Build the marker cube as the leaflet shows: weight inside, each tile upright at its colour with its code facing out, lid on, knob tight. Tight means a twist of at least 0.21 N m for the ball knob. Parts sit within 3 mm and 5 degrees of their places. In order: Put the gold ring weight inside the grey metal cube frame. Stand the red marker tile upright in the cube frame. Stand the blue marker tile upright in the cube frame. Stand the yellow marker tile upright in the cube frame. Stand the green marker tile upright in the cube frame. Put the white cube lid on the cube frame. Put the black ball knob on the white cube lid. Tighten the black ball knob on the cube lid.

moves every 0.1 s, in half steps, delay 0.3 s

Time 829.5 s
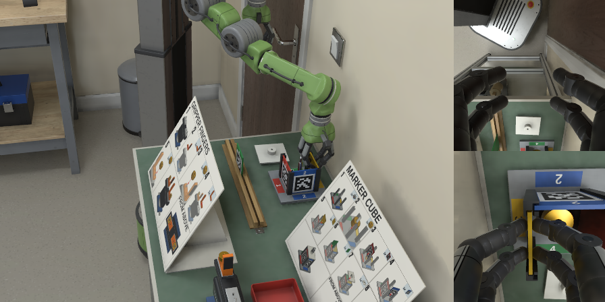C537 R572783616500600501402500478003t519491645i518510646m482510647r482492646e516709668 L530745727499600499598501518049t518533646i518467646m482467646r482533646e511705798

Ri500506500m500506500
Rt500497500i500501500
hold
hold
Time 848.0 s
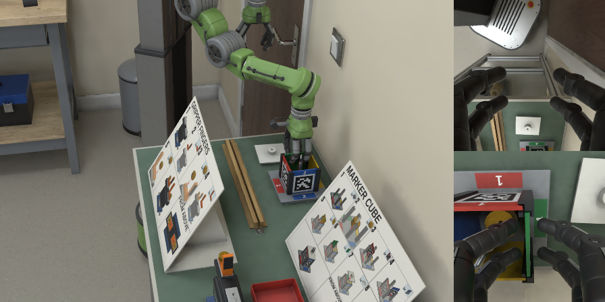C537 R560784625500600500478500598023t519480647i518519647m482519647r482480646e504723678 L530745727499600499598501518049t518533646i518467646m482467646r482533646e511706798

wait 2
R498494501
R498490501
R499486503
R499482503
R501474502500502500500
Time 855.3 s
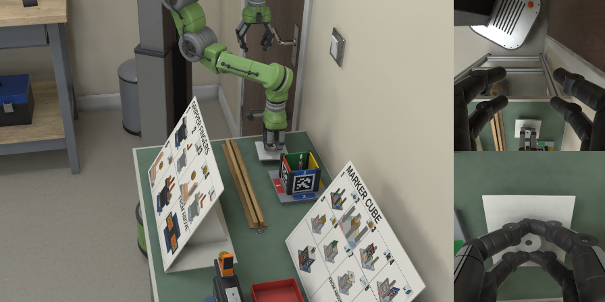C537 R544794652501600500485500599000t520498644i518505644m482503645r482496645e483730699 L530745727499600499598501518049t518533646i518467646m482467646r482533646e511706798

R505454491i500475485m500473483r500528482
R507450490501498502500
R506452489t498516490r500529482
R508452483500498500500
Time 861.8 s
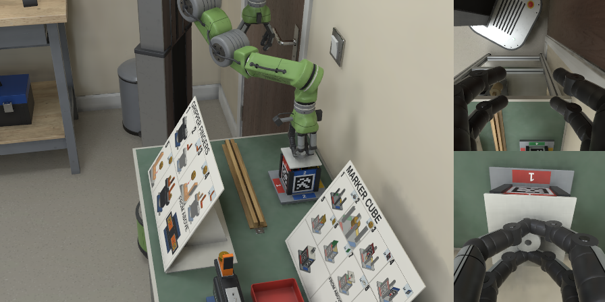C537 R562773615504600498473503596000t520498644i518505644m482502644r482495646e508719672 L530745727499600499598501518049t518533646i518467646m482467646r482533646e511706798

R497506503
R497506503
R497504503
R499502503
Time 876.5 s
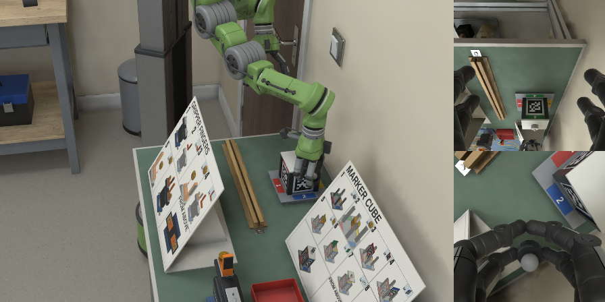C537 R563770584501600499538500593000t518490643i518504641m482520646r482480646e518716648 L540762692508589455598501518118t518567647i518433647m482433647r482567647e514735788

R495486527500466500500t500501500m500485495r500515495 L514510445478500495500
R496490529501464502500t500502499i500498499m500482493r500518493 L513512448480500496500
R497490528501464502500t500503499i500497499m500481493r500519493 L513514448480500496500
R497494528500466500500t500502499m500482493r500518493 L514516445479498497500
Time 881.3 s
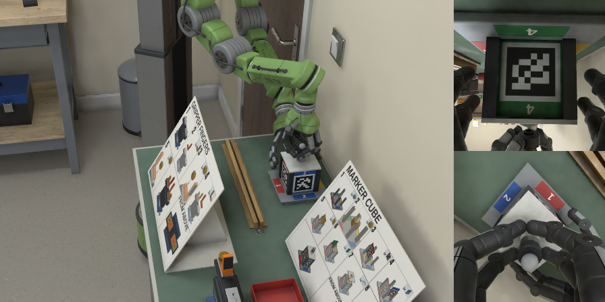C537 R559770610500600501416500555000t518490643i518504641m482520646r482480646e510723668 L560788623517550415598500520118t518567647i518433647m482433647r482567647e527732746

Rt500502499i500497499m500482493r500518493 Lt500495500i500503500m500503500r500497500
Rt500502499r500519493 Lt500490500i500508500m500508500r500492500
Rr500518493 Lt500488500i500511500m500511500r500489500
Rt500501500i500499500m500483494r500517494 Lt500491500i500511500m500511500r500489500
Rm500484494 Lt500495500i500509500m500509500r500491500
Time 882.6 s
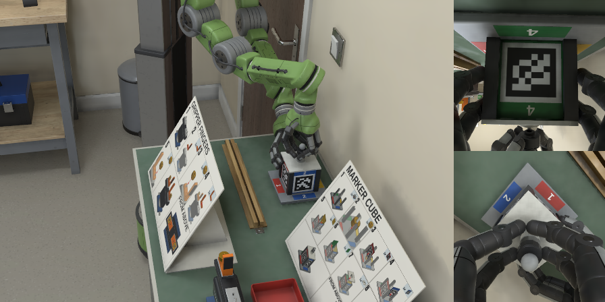C537 R559770610500600501416500555000t518490643i518505641m482520646r482480646e510723668 L560788623517550415598500520090t518555648i518448647m482453647r482551647e527732746

Rt500501500i500499500m500483494r500517494 Lt500486500i500526498m500522498r500475498
Ri500501500m500484494r500516494 Lt500488500i500523499m500519499r500478499
Rt500499500 Lt500491500i500521499m500517499r500480499
Ri500501500m500485495r500515495 Lt500492501i500518500m500514500r500483500
Rt500499500m500486495r500514495 Lt500493501i500516500m500512500r500485500
Rt500501500m500485495r500515495 Lt500494501i500515500m500511500r500486500
Rt500503499i500497499m500482493r500518493
R498500501m500481493r500519493 Lt500492501i500518500m500514500r500483500
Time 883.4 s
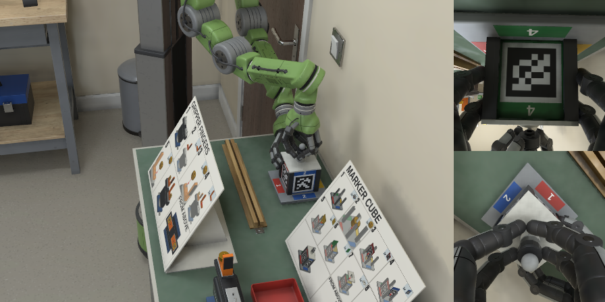C537 R559770611500600501416500555000t518490643i518505641m482520646r482480646e510723668 L560788623517550415598500520091t518555648i518448647m482452647r482551647e527732746

Rm500482493r500518493 Li500519500m500515500r500482500
R499502503t500501500i500499500m500483494r500517494 Lt500491500i500520499m500516499r500481499
R500502504t500499500m500484494r500516494 Lt500490500i500521499m500517499r500480499
R499504503i500501500
Rt500499500i500501500m500485495r500515495 Li500521500
R499500503m500486495r500514495 Lt500492501i500519500m500515500r500482500
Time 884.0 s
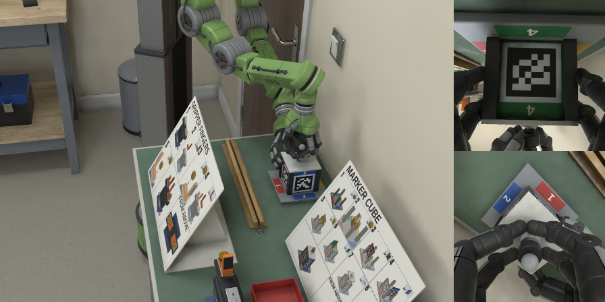C537 R559771610500600501416500555000t518490643i518504641m482520646r482480646e510723668 L560788623517550415598500520091t518555647i518448647m482452647r482551647e527732746

Rt500501499i500498499m500483494r500516494
Rt500503499i500497498m500482493r500518493 Lt500493501i500518500m500514500r500484500
Ri500496498m500481493r500519493 Lt500492501i500519500r500482500
Rt500503499i500496498m500479492r500520492 Lt500491500i500520499m500516499r500481499
R499502503m500480492
Rt500502499i500497499m500481493r500519493 Lt500490500i500521499m500517499r500480499
R498502501t500501499i500498499m500482493r500518493 Li500521500
Rt500501500i500499500r500517494 Lt500492501i500519500m500515499r500482500
Rm500482494 Li500518500m500514500r500483500
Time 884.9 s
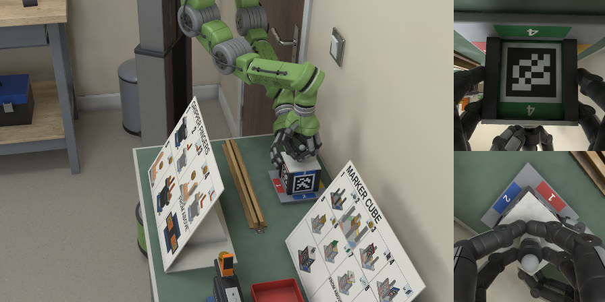C537 R559772610500600501416500555000t518490642i518504641m482520646r482481646e510723668 L560788623517550415598500520091t518555647i518448647m482452647r482551647e527732746

Ri500498499m500481493r500518493 Lt500493501i500517500m500513500r500484500
Ri500498499m500482493 Li500518500r500483500
R499502503498504501500i500499499m500482494r500517494 Lt500491501i500519500m500515500r500482500
R497502503498508501500t500500499i500499500m500483494r500516495 Li500520499m500516499r500481499
R495502504500516500500t500500499i500499500r500515495 Lt500490500i500521499m500517499r500480499
R496502506500522500500t500500499i500499500
R496502506500530500500t500502500i500498499m500482494r500518494
R494502507500536500500t500504499i500495498m500478492r500521492 Lt500491501i500520500m500516499r500481500
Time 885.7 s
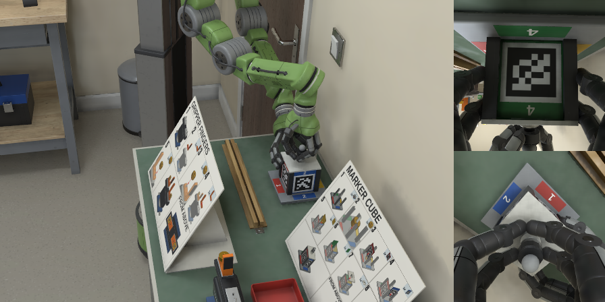C537 R559772610500600501419500558000t518490642i518504641m482520646r482481646e510723668 L560788623517550415598500520091t518555648i518448647m482452647r482551647e527732746

R493502508500538500500t500505498i500493497m500477491r500522491
R493502508498538501500t500504498i500495497m500478491r500521491 Lt500492501i500518500m500514500r500483500
R494502507498538501500t500502499i500497498m500480492r500519492
R494502507501538502500i500499499m500481493r500518493 Li500519500r500482500
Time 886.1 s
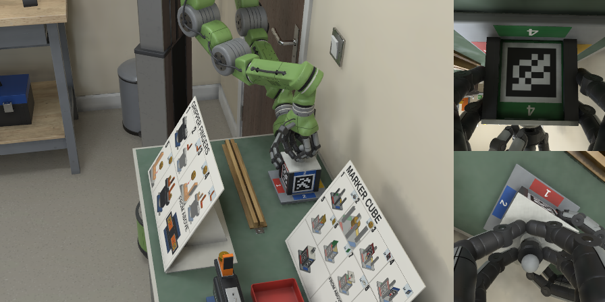C537 R559772611501600501434500575000t518491642i518503641m482520646r482481646e509725668 L560788623517550415598500520091t518555647i518448647m482452647r482551647e527732746

R494502507501540502500t500501500i500499500m500482494r500517494 Lt500491500i500520499m500516499r500481499
R494502507500540500500i500499500m500483494 Li500521500
R495502509500538500500t500501500 Lm500517499r500480500
R495502509500538500500r500517494 Lm500516499r500481500
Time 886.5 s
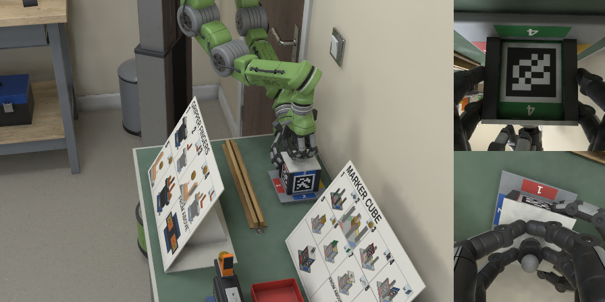C537 R558772612501600501456500590000t518491642i518504641m482520646r482481646e509726669 L560788623517550415598500520091t518555648i518448647m482452647r482551647e527732746

R497502508500540500500t500500499i500499500r500516495 Lt500492501i500519500m500515499r500482500
R497502508501540502500t500499500i500500499m500484495r500515495
R497500508501538502500i500501500m500485495
R497500508498538501500t500501499i500499499m500483494r500516494
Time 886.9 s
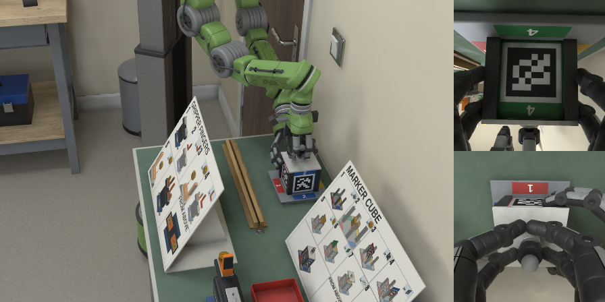C537 R558772613501600500483500598000t518490643i518504641m482520646r482481646e508728670 L560788623517550415598500520091t518555647i518448647m482452647r482551647e527732746

R500502509498540501500t500503499i500497499m500481493r500519493
R500502509501540502500t500504498i500495498m500479492r500520492 Lt500491500i500520499m500516499r500480499
R500502509501540502500t500504499i500495498m500478492r500521492
R499500507500538500500m500479492
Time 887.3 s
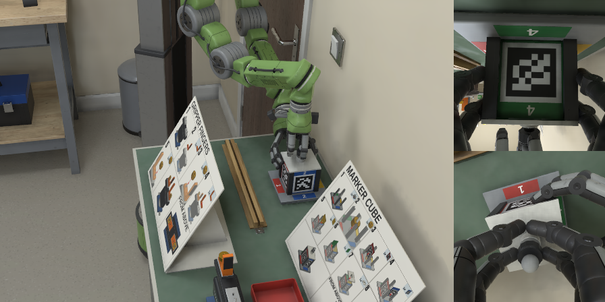C537 R558772614501600500510500599000t518490642i518504641m482520646r482481646e508729671 L560788623517550415598500520091t518555648i518448647m482452647r482551647e527732746

R500500509500538500500t500502499i500497498r500520492 Lt500491501r500481500
R502502508500538500500i500498499m500481493r500519493 Lt500492501i500518500m500514500r500482500
R502502508500538500500t500501500i500499500m500482494r500517494 Lr500483500
R501500506500540500500t500501500 Lt500493501m500513500
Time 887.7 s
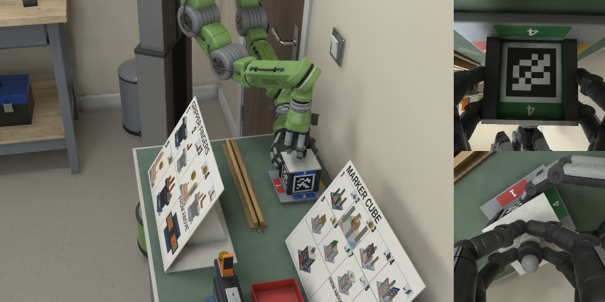C537 R558772615501600500537500593000t518491643i518503641m482520646r482481645e508730671 L560788623517550415598500520091t518555647i518448647m482452647r482551647e527732746

R502502508501540502500 Lt500491501i500519500m500515500r500481500
R502502508501538502500t500501499i500499499m500483494r500516494 Li500520499m500516499
R501502506500538500500t500499500i500500499r500515495 Lt500490500i500522499m500517499r500479499
R503502505500538500500i500501500m500485495 Lt500489500m500518499
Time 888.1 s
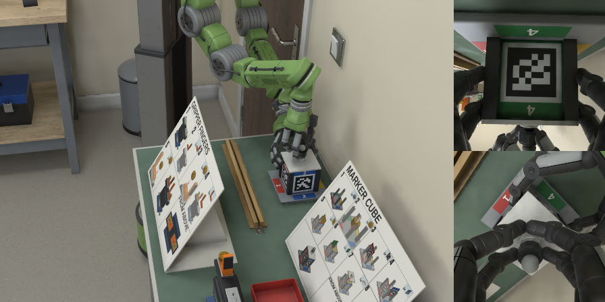C537 R559772616501600499562500579000t518490643i518504641m482520646r482481645e508731671 L560788623517550415598500520091t518555648i518448647m482452647r482551647e527732746

R503502507500540500500t500501500i500499500m500484494
R503502507500540500500t500502499i500497499m500481493r500518494 Lt500490501
R503502507500538500500t500503499i500496498m500480493r500519493 Lt500491501i500520500m500517499r500481500
R504502505501538502500m500481493
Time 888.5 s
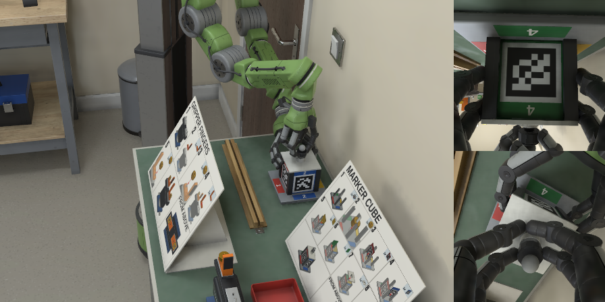C537 R560772617501600499581500559000t518489643i518505641m482520646r482481646e509732671 L560788623517550415598500520090t518555647i518448647m482452647r482551647e527732746

R504502505501538502500t500502499i500498499r500518493 Lt500492500m500515499
R503502505500538500500t500501500m500482494r500517494
R504502505500540500500i500499500 Lt500490500i500521499m500517499r500480499
R504502505502540499500
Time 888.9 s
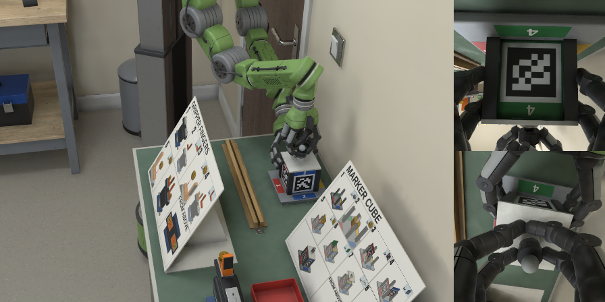C537 R561772618500600499594500534000t518491643i518504641m482520646r482481646e510733671 L560788623517550415598500520091t518555648i518448647m482452647r482551647e527732746

R504502505502538499500t500501499i500499500m500483494r500516494
R504502505500538500500t500500499i500500499m500484495r500515495 Lt500492501i500519500m500515500r500482500
R503502503500538500500t500499500i500501500m500485495
R503502503500536500500i500501500 Li500518500m500514500r500483500
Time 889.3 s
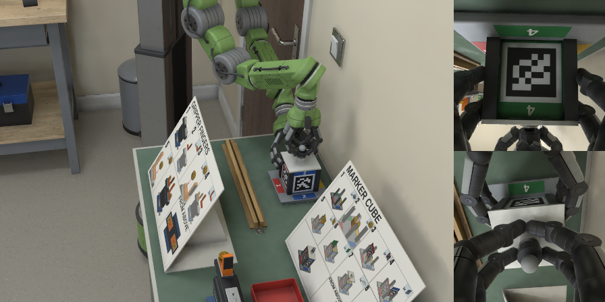C537 R562772618501600499600500507000t518490643i518504641m482520646r482480646e510734671 L560788623517550415598500520091t518555647i518448647m482452647r482551647e527732746

R503502503502532499500t500503499i500497499m500481493r500519493
R501502502502526499500t500504498i500495498m500479492r500521492 Lt500490500i500521499m500517498r500480499
R501502502500518500500i500495498 Li500522499r500479499
R499502503501512502500t500502499m500480492r500520492 Lt500489501m500518499
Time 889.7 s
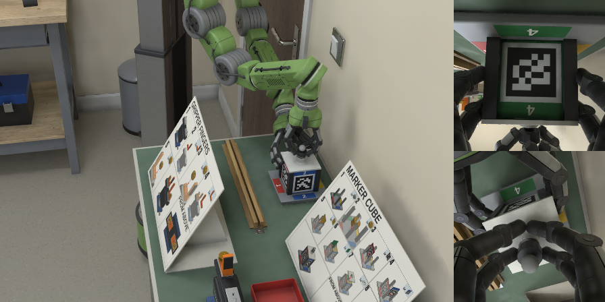C537 R563772618500600498598500481000t518489643i518505641m482520646r482480646e511734670 L560788623517550415598500520091t518555648i518448647m482452647r482551647e527732746

R499502503i500497499m500481493r500519493 Lt500490500i500521499m500517499r500480499
Ri500498499 Lt500491501i500519500m500515500r500482500
Rr500518493 Lt500492501i500518500m500514500r500483500
Ri500498499 Lt500493501r500484500
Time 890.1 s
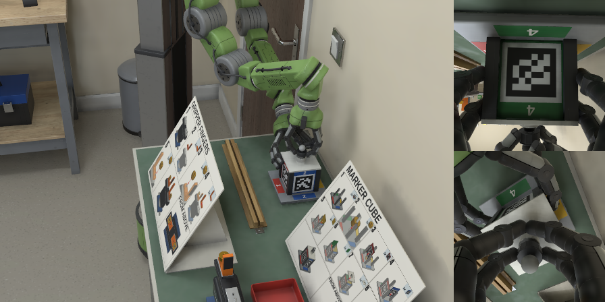C537 R563772617500600499595500469000t518491642i518503641m482520646r482481645e512734670 L560788623517550415598500520091t518555647i518448647m482452647r482551647e527732746

Rt500501500m500482494r500518494 Lr500483500
R497500503t500496502i500505502m500489497r500511497 Lt500491500i500520499m500516499r500481499
Rt500488504i500516505m500500499r500500499 Lt500490500i500521499m500517499r500480499
R499500503t500484504i500522506m500506501r500493501 Li500522499r500479499
Rt500487502i500518504m500507501r500492501 Li500521499r500480499
Rm500507501r500493501 Lt500491501i500520500m500516500r500482500
Rm500503500r500497500 Lt500492501i500519500m500515500
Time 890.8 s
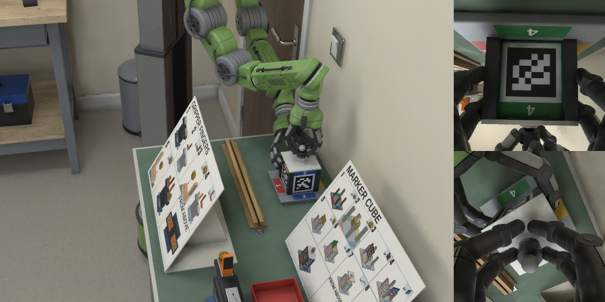C537 R563772617500600499595500469014t518483645i518513644m482521646r482479645e512734670 L560788623517550415598500520091t518555647i518448647m482452647r482550647e527732746

Li500518500m500514500r500483500
Rr500501500
R498498501499498498500 Lt500490500i500521499m500517499r500480499
R497498497499494498500 Li500522499
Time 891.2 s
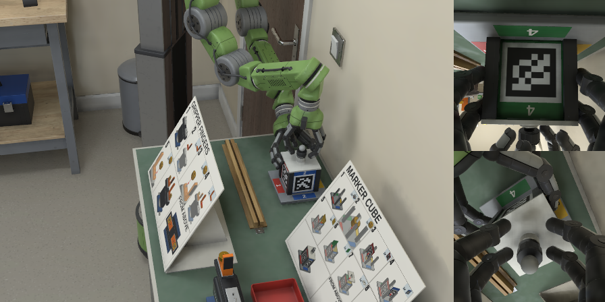C537 R564772617500600499595500469038t518473646i518526647m482527646r482472646e512734670 L560788623517550415598500520091t518555648i518448647m482452647r482551647e527732746

R494496492500488500500 Lr500479499
R495496489500478500500 Li500521499r500480499
R496496486500470500500 Lt500491501i500520500m500516499r500482500
R495496489500464500500
R496496491498458501500 Lt500492501i500518500m500514500r500483500
